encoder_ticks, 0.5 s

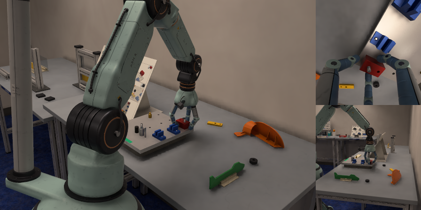R joints 8 23 107 4 41 -77, 456 -62 62, 1 2 -100, 40 91 3, 47, tips 0 -32 147, 27 16 147, -27 16 146. Torso joints 255. Base. Camera -623 -450 612, 84 39 -38, 43 -90 1
2142,2311,3260,2095,2516,1167,47,0,-32,147,27,16,147,-27,16,146,255,0,0,2048

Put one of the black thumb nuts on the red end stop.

2125,2294,3209,2077,2571,1162,47,0,-32,147,28,16,147,-27,16,146,255,0,0,2048
